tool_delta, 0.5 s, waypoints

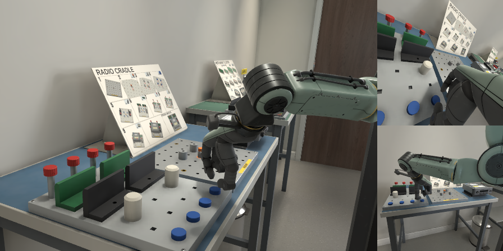R 77 292 637, 0 100 0, -36 0 93, 18, tips 22 31 129, 23 82 130, 8 52 90, -13 48 79. Base. Camera 1157, 1 24 97, 100 -5 0

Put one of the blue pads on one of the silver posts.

R500500521500500500501t500500500i500500500m500500500r500500500 B500500500
